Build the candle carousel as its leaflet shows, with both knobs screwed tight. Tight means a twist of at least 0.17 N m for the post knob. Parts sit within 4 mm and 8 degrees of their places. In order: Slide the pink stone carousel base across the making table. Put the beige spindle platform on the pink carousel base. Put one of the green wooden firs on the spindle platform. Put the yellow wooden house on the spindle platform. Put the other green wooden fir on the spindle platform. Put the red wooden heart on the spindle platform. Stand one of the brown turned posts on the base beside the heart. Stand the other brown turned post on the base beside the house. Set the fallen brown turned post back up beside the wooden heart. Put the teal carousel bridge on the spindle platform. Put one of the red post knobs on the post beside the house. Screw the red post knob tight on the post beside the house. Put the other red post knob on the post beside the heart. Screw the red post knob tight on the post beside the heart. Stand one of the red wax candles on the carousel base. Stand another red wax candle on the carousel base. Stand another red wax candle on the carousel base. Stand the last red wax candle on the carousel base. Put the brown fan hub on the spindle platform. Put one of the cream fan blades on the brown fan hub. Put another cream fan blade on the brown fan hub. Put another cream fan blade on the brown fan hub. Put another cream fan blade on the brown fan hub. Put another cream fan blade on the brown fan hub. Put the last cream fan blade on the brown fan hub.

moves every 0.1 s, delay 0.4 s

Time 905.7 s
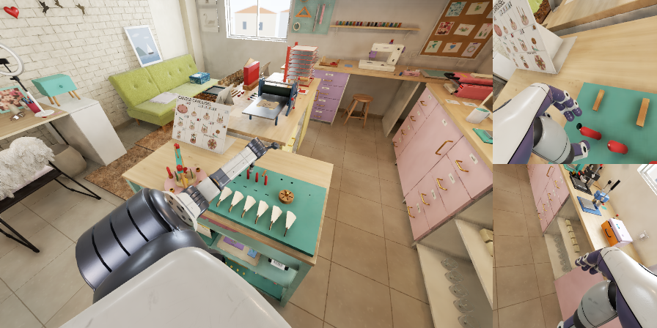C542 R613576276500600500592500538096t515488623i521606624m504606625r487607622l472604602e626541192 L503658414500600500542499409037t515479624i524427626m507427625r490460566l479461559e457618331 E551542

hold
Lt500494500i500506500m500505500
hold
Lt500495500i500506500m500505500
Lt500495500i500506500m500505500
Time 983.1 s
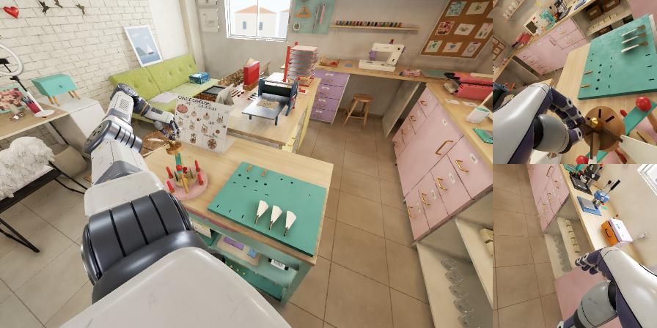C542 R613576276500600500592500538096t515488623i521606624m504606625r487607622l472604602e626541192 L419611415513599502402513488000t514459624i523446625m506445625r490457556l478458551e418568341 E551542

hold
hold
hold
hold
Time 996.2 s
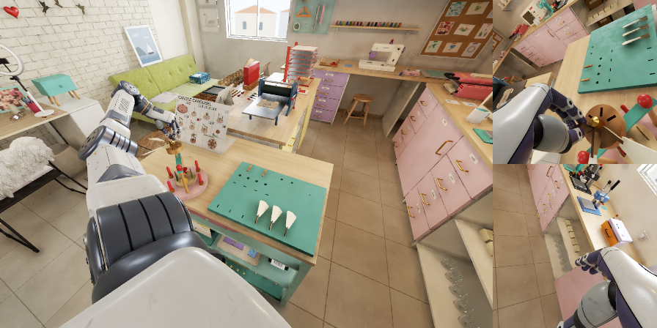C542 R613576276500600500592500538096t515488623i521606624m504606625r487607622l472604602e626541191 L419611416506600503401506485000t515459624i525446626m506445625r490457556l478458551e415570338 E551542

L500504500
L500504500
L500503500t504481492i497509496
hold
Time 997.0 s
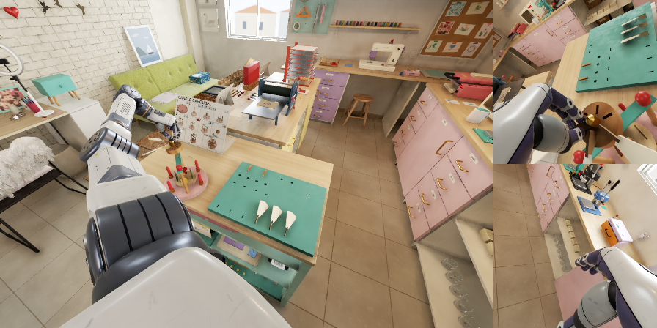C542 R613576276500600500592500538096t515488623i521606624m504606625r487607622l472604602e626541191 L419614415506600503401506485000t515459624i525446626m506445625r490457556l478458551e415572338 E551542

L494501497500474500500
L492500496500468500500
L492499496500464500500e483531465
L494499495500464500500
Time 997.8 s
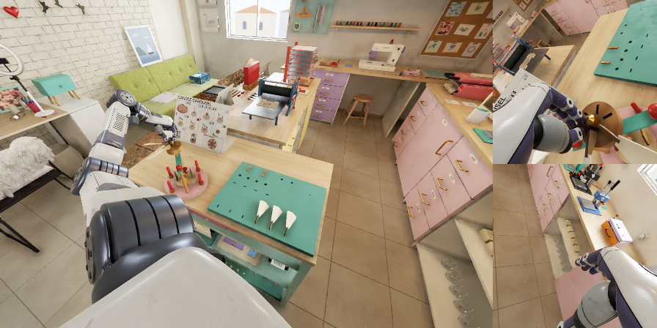C542 R613575276500600500592500538096t515488623i521606624m504606625r487607622l472604602e626541191 L416614414504600505417506444000t515459624i524446625m506445625r490457556l478458551e408586324 E551542

L498500492500464499500
L499500492500463500500
L500501493500464500500t503482493
L501501493500464500500
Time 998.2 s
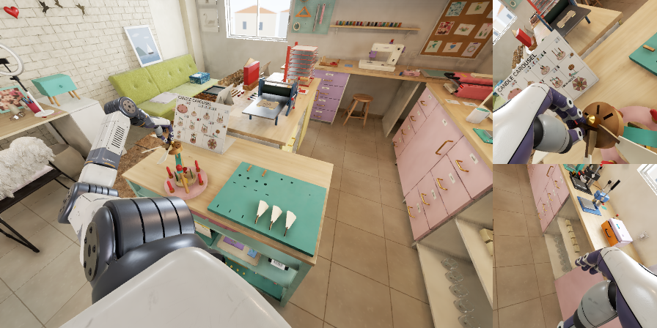C542 R613575276500600500592500538096t515488623i521606624m504606625r487607622l472604602e626541191 L414614412501600506455506411000t515459624i524446625m506445625r490457556l478458551e405595312 E551542

L502501493500464500500
L502501493500464500500
L504501494499464500500e506498513
L505500495499465500500e506494518
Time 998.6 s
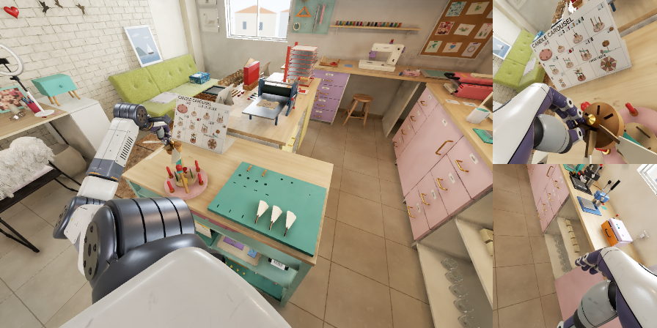C542 R613575276500600500592500538096t515488623i521606624m504606625r487607622l472604602e626541192 L413614408498600506504506400000t515459624i524446625m506445625r490457556l478458551e404600307 E551542

L505500496499470500500e506494518
L504501497499477500500e506496515
L502503498499487500500
L501504499499495500500
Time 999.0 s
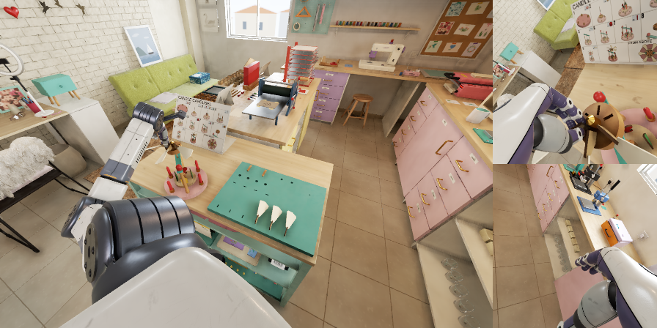C542 R613575276500600500592500538096t515488623i521606624m504606625r487607622l472604602e626541192 L414615405496600505551506414000t515459624i524446625m506445625r490457556l478458551e407601309 E551542

L500504500
hold
hold
hold
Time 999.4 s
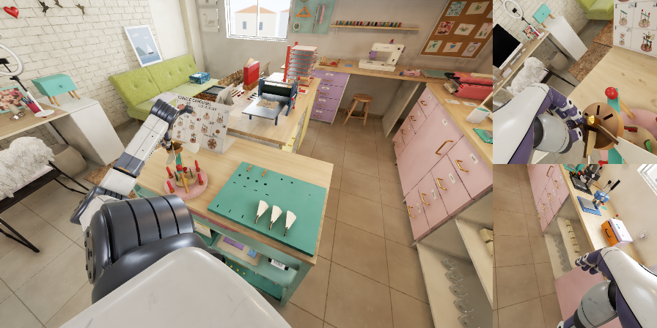C542 R613576276500600500592500538096t515488623i521606624m504606625r487607622l472604602e625541191 L416615404494600503576506435000t515459624i524446625m506445625r490457556l478458551e409600314 E551542

Lt501491497i499505498m500504498
Lt501500500i500501500m500501500
Lt500502500i500498500m500498500
Lt500504500i500496500m500496500
Lt500511500i500489500m500489500r500501502l500501501
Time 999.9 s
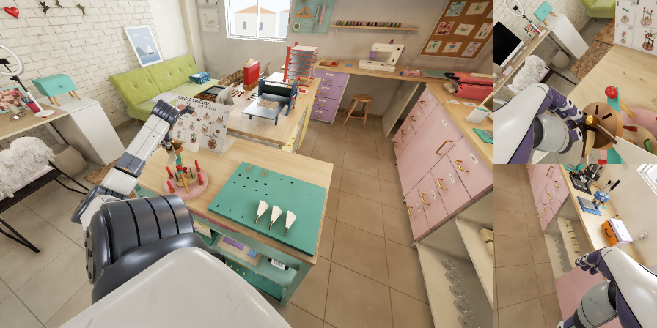C542 R613576276500600500592500538096t515488623i521606624m504606625r487607622l472604602e626541192 L416615404495600502577506436000t515459624i524446625m506445625r490457556l478458551e409600315 E551542

Lt500515500i500488500m500489500r501504504l501502505
Lt501514499i499492500m500494500r500501505l500501503
Lt501511499r500501503l501502503
Lr500499504l501502503
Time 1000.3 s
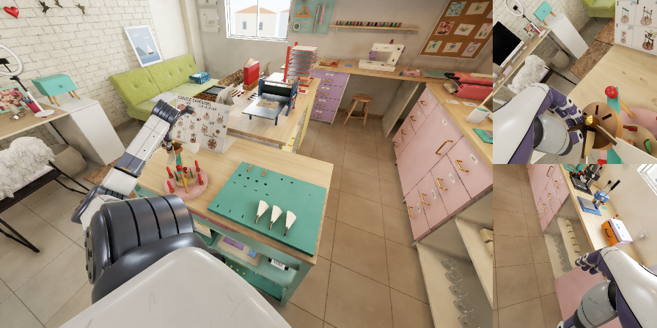C542 R613575276500600500592500538096t515488623i521606624m504606625r487607622l472604602e626541192 L416615404495600502576506436006t515462624i524443625m506441625r490457556l478458551e409600315 E551542

Lt500499500r500501505l501501505
Lt500489499i500504499m500503499r500500503l500500502
Lt501481497i499508498m500506498r500500498l500499499
Lt501484497l501500497
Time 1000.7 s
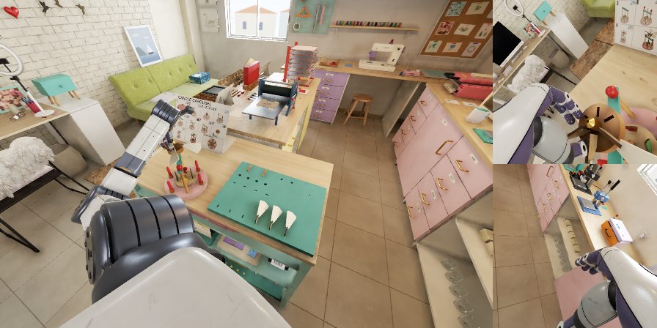C542 R613575276500600500592500538096t515488623i521606624m504606625r487607622l472604602e626541191 L416616404495600502576506436030t515478623i523433625m506433625r490459561l478461555e409600315 E551542

Lt501489498m500505499r500500497l501499497
Lt499511503i501493502m500495502r500501503l500500502
Lr500500504l500500502
L500495499m500494502r500500504l500501502
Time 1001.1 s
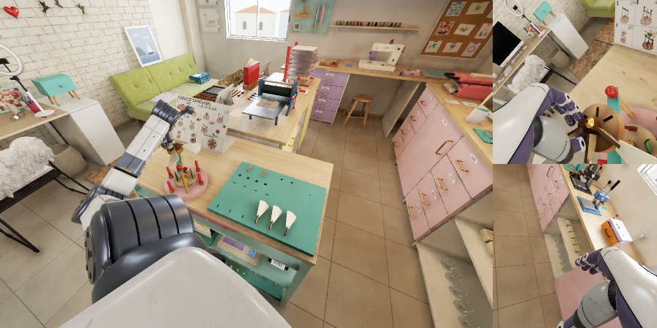C542 R613575276500600500592500538096t515488623i521606624m504606625r487607622l472604602e626541191 L416616404495600502576506436013t516465622i523438624m506437623r490459563l478461557e409600315 E551542

L500485499l500500502
L503477498500504500500
L508474495500512500500
L514478491500523500500
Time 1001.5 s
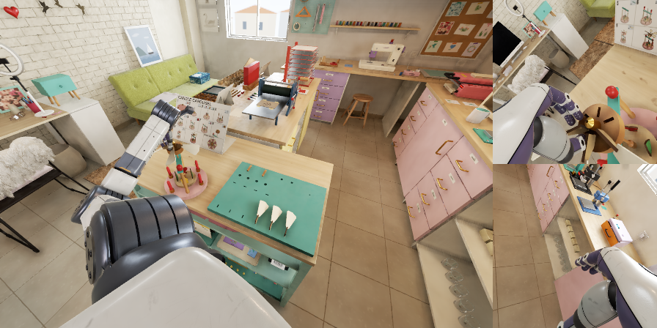C542 R613575276500600500592500538096t515488623i521606624m504606625r487607622l472604602e626541191 L416615404495600502576506436022t515471624i523434625m506434625r490460565l479461558e409600315 E551542

L521485488500533499500e493505483
L527494484500538499500e493509478
L532501480500540499500e495512476
L537507477499541499500e498514477
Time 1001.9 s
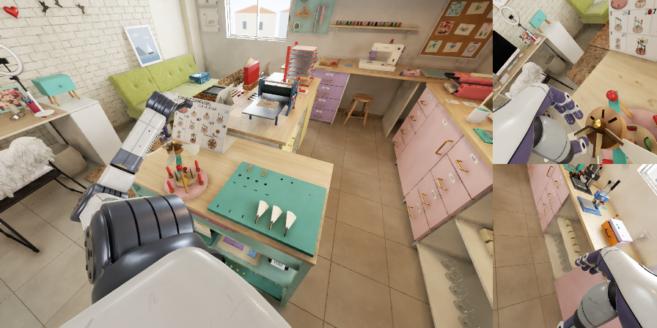C542 R613576276500600500592500538096t515488623i521606624m504606625r487607622l472604602e626541191 L418607402495600503569506428026t515474624i524433626m506433626r490460566l478461560e409598315 E551542

L543511476499541498500e499512479
L547515474499540498500
L550520471499540498500
L552525469499539499500
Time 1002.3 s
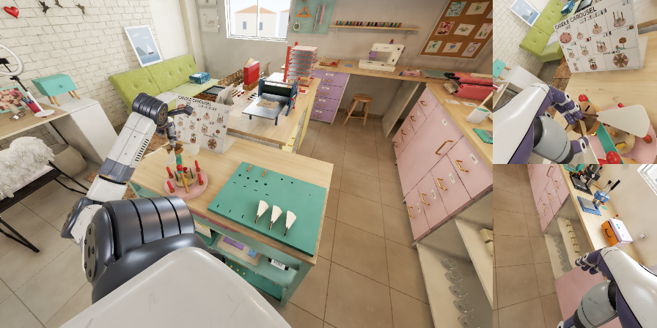C542 R613575276500600500592500538096t515488623i521606624m504606625r487607622l472604602e626541192 L429605396497600505524505403026t515474624i524433626m506433626r490460566l478461560e406601308 E551542

L553529468499538499500
L553531469498537499500
L552532469498537499500
L552534469498536499500
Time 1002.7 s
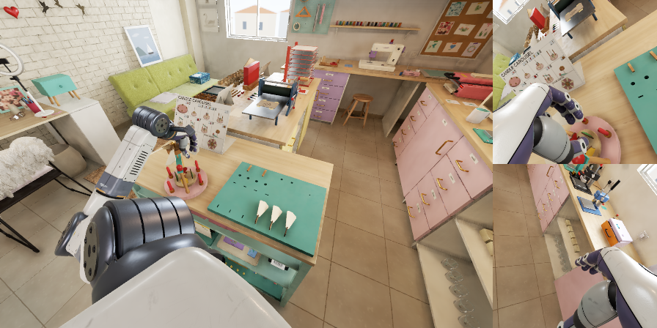C542 R613576276500600500592500538096t515488623i521606624m504606625r487607622l472604602e626541191 L448611385501600504468504405026t515474624i524433626m506433626r490460566l478461560e406606300 E551542

L552536469499536499500
L552538471499537500500
L550541473499538500500
L548542475498539500500
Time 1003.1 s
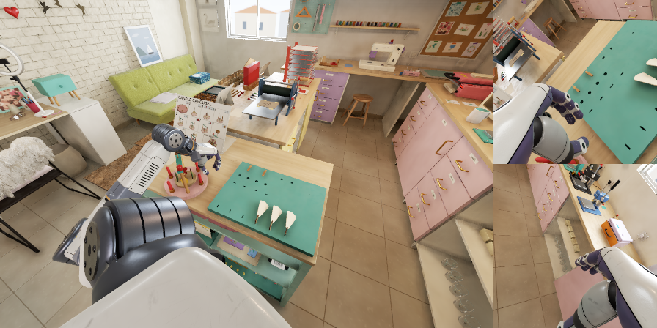C542 R613576276500600500592500538096t515488623i521606624m504606625r487607622l472604602e626541192 L469623373502600501426502433026t515474624i524433626m506433626r490460566l478461560e407609296 E551542

L546542476498540500500
L544541478499539500500
L541541480499537500500
L535538483499531501500
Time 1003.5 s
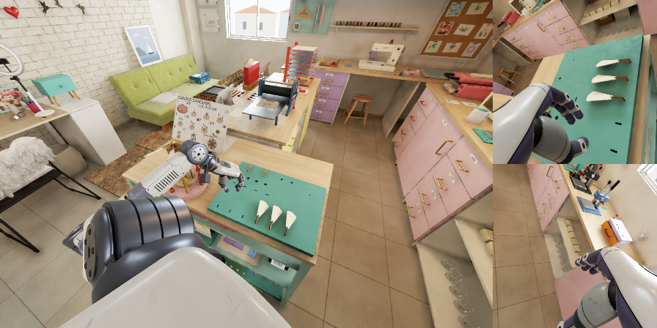C542 R613576276500600500592500538096t515488623i521606624m504606625r487607622l472604602e626541192 L489638362502600499402501478026t515474624i524433626m506433626r490460566l478461560e409609301 E551542

L525531488500520501500
L514520493500510500500
L506510497
hold
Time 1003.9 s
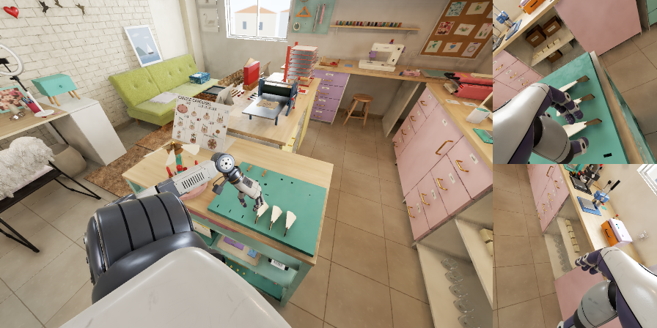C542 R613576276500600500592500538096t515488623i521606624m504606625r487607622l472604602e626541192 L507655353500600497405501530026t515474624i524433626m506433626r490460566l478461560e418609315 E551542

hold
L500500500
L500502500t500499500i500501500m500501500
L501510500t500494499i500504499m500503499r500500499l501500499
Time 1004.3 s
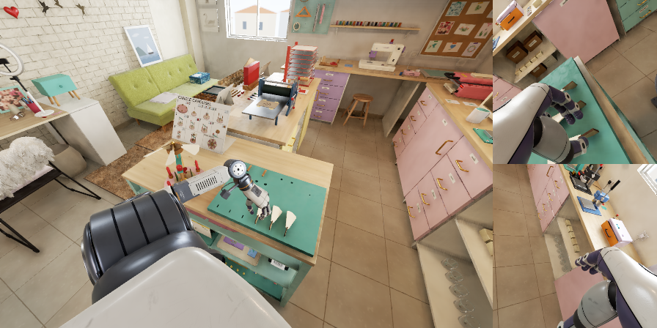C542 R613576276500600500592500538096t515488623i521606624m504606625r487607622l472604602e626541192 L512662351499600497410500543026t515474624i524433626m506433626r490460566l478461560e425612320 E551542

L501518500t500499500i500501500m500501500r499500500l501500500
L501523501t500493499i500504499m500504499r500500499l500500499
L500521500t500502500i500499500m500499500r500500501l500500501
L500514500t500502501i500499500m500499500
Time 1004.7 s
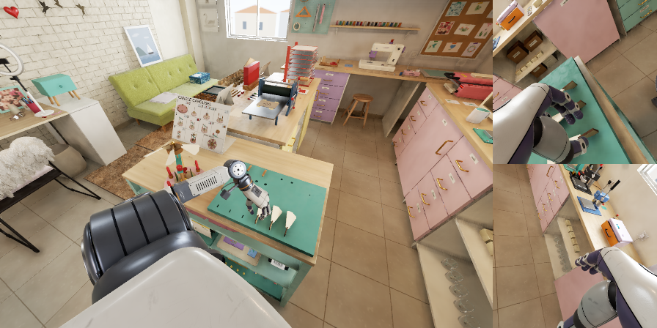C542 R613576276500600500592500538096t515488623i521606624m504606625r487607622l472604602e626541191 L512662351499600497410500543025t515473624i524433626m506433625r490460566l478461560e425612320 E551542

L500505500500500500500m500499501
hold
Lr500500499l500500499
hold
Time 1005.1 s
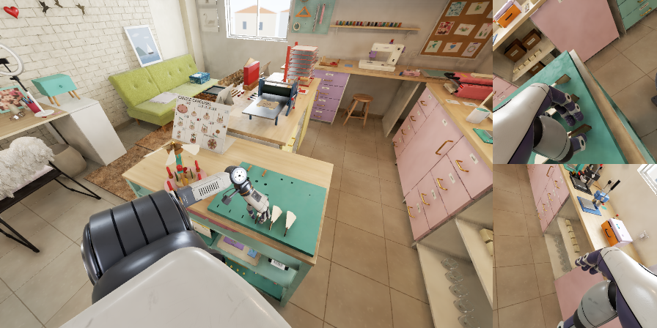C542 R613576276500600500592500538096t515488623i521606624m504606625r487607622l472604602e626541191 L512670351499600497410501543020t515470624i524436625m506435625r490460566l479461560e427615318 E551542

Lt500494500i500504501m500506500
hold
Lt500494500i500506500m500506500
Lt500495499i500507499m500506499
Lt500495500i500507500m500506500
Lt500496500i500506500m500506500
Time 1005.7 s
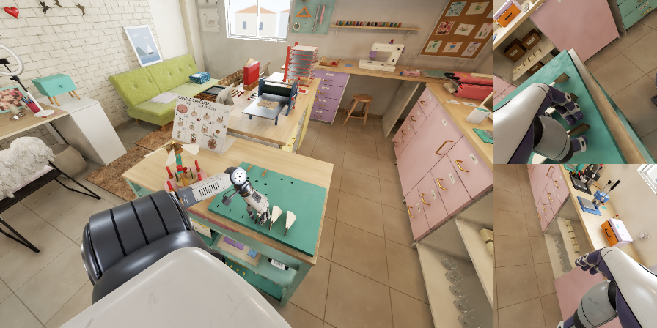C542 R613576276500600500592500538096t515488623i521606624m504606625r487607622l472604602e626541191 L512671351499600497410501543020t515471625i524435626m506436626r490460566l478461559e427615318 E551542

Lt500496500i500506500m500505500
Lt500497499i499503499m500502499
Lt501489496i498505498m499505497r500500498l501500499
Lt502481492i498508496m499508495r500500497l501500497
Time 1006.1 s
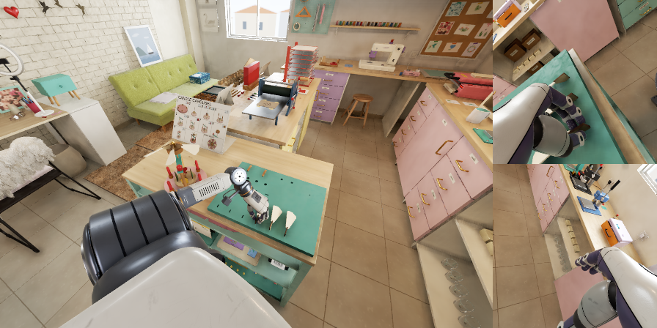C542 R613576276500600500592500538096t515488623i521606624m504606625r487607622l472604602e626541191 L512671351499600497410501543004t515463624i524443626m506445625r490460566l478461559e427615318 E551542

Lt502480492i498509496m499509495r500500497
Li498511496m499510495r500500497l501500497
L500495500r500500497
L499485501r500500497l500500498
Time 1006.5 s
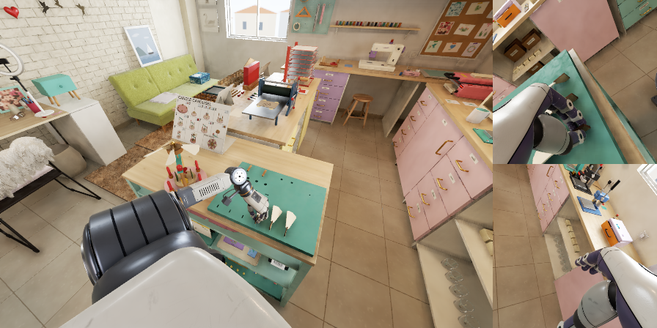C542 R613576276500600500592500538096t515488623i521606624m504606625r487607622l472604602e626541192 L512671351499600497410501543000t515462625i523447626m506447626r490460565l479461559e427615318 E551542

L499476502i497510496r500500497l500500498
L500473503
L500470506r500499498l500499498e498493507
L498463511500498500500
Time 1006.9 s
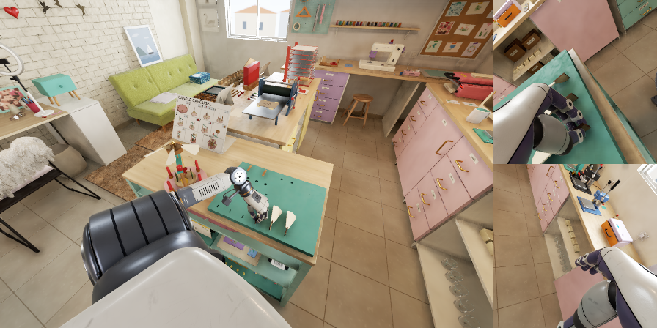C542 R613576276500600500592500538096t515488623i521606624m504606625r487607622l472604602e626541191 L512671351499600497410501543000t515461624i524447626m506447625r490460561l479461555e427615318 E551542

L493455518500492500500
L487448525500484499500r500499498l500499499
L480445529499476499500
L474445532500469498500
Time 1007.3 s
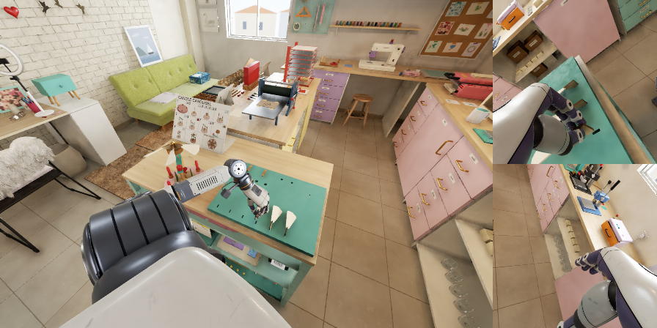C542 R613576276500600500592500538096t515488623i521606624m504606625r487607622l472604602e626541191 L512660352499600497410501543000t515461624i523447626m505447625r490460558l479460553e426612321 E551542

L467448534500466498500r499498499l500499499e482493488
L462452535501466498500e486498486
L459457535501467499500
L455460537501468500500
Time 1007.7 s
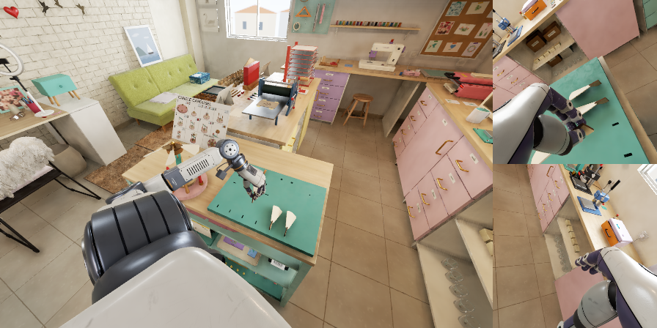C542 R613576276500600500592500538096t515488623i521606624m504606625r487607622l472604602e626541191 L507640361501600497403502524000t515461624i523447626m505447625r490459557l478459551e420605323 E551542

L452465536501469499500
L449469535501469499500
L446473534501469500500
L445475534501469500500
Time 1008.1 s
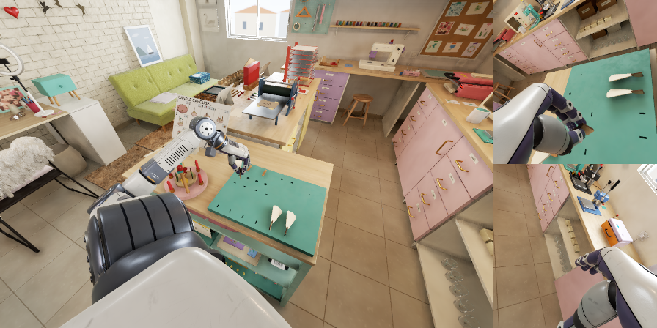C542 R613575276500600500592500538096t515488623i521606624m504606625r487607622l472604602e626541192 L493620375505600499403505477000t515461624i523447626m505447625r490457556l478458551e414603318 E551542

L444479532501469500500
L442482531502467501500
L439486530502469501500
L437488528502473501500
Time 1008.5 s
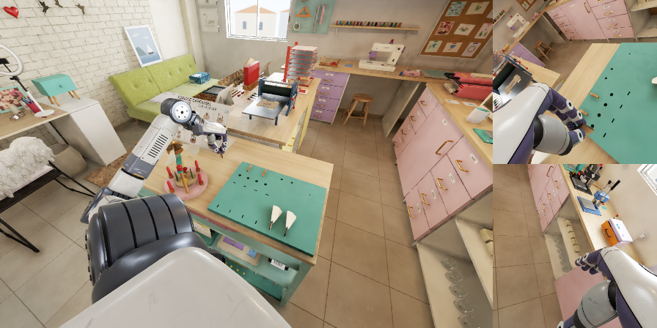C542 R613576276500600500592500538096t515488623i521606624m504606625r487607622l472604602e626541191 L472607389507600503422507438000t515461624i523447626m505447625r490457556l478458551e412602316 E551542

L435494526501480501500
L435500524500488501500e495490502
L439510520500495501500
L445519513
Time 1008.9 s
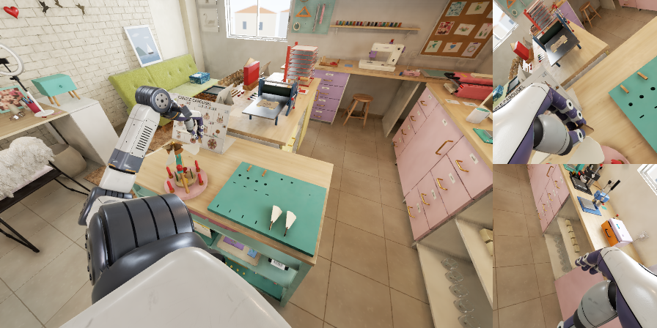C542 R613576276500600500592500538096t515488623i521606624m504606625r487607622l472604602e626541191 L449599401505600507455509411000t515461624i523447626m505447625r490457556l478458551e410600316 E551542

L460525503
L477526496
L491520494
L497511496
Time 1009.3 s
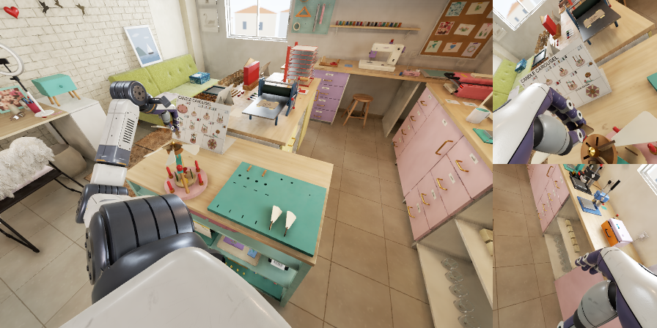C542 R613576276500600500592500538096t515488623i521606624m504606625r487607622l472604602e626541191 L424598411504600508474509404000t515461624i523447626m505447625r490457556l478458551e409597317 E551542

L500503499500500501500
Lt501481493
hold
L501501500500501501500
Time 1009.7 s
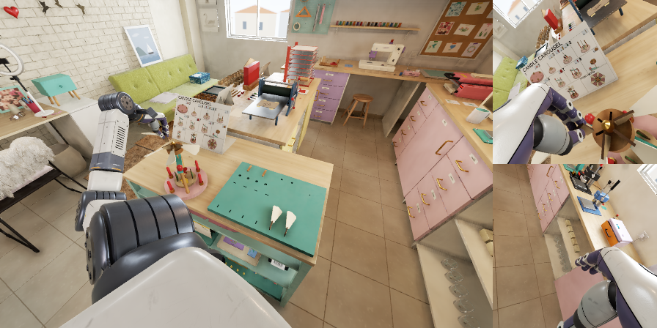C542 R613576276500600500592500538096t515488623i521606624m504606625r487607622l472604602e626541191 L412607410504600509474509404000t515461624i523447626m505447625r490457556l478458551e409601313 E551542

L506504499502504503500
L511508498503507505500
L509507498
L504503499501502501500
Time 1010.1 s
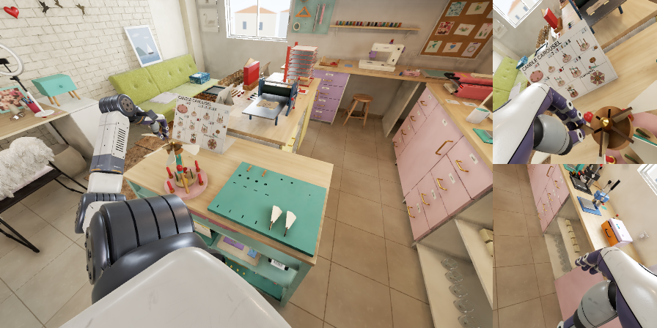C542 R613576276500600500592500538096t515488623i521606624m504606625r487607622l472604602e626541191 L412608410503600509474509404000t515461624i523447626m505447626r490457556l478458551e409601313 E551542

hold
hold
hold
hold
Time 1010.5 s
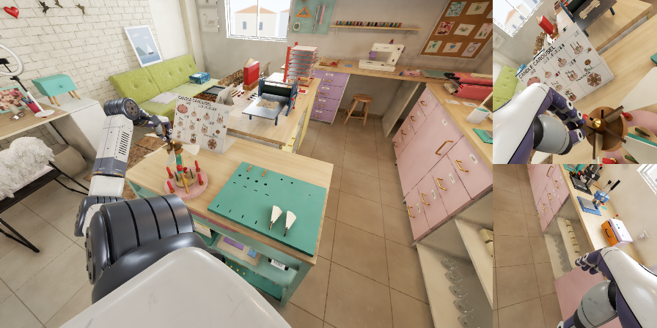C542 R613576276500600500592500538096t515488623i521606624m504606625r487607622l472604602e626541191 L415610410498599511467510406000t514461624i523447626m505447626r490457556l478458551e409603311 E551542

L499501500500500499500
L499503501
L499505501
L499505501
L499506500
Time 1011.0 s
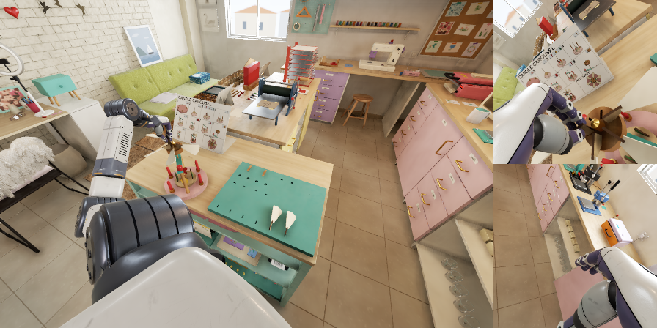C542 R613576276500600500592500538096t515488623i521606624m504606625r487607622l472604602e626541191 L415610410499599512467511406000t514461624i523447626m505447626r490457556l478458551e409603311 E551542

L500505500
L501505500
L501505500
L500507500
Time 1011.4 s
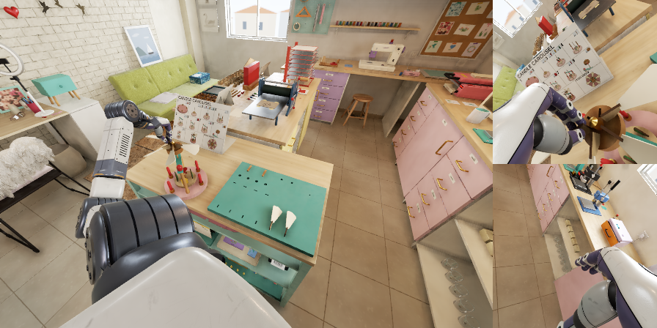C542 R613576276500600500592500538096t515488623i521606624m504606625r487607622l472604602e626541191 L415612410500599512467511406000t514461624i523447626m505447626r490457556l478458551e409603311 E551542

L499505500
L499503500
L500500500
hold
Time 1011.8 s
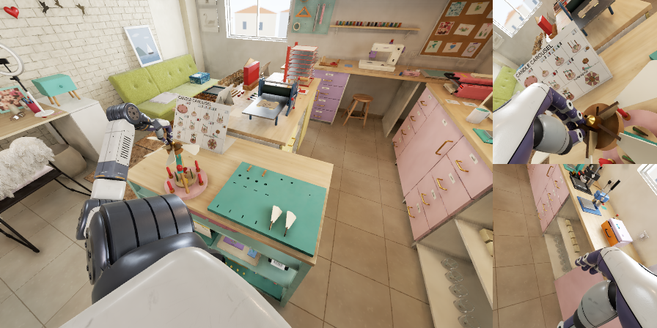C542 R613576276500600500592500538096t515488623i521606624m504606625r487607622l472604602e626541191 L415614410500599512467511406000t514461624i523447626m505447626r490457556l478458551e410604310 E551542

hold
hold
hold
hold
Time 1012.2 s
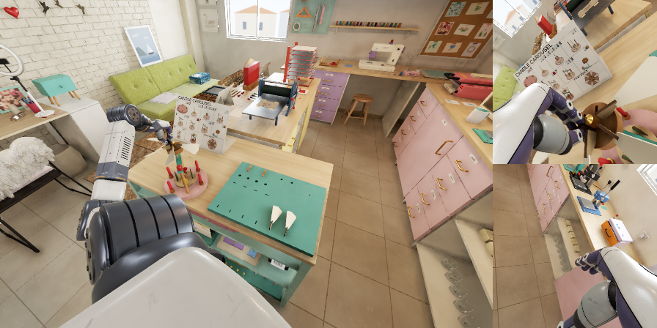C542 R613576276500600500592500538096t515488623i521606624m504606625r487607622l472604602e626541192 L415615410500599512467511406000t514461624i523447626m505447626r490457556l478458551e410605310 E551542

L500501500t501485494i498509496m500508495
Lt500494498i499503499m500503499
Lt500501500i500499500m500499500
Lt500503500i500497500m500497500
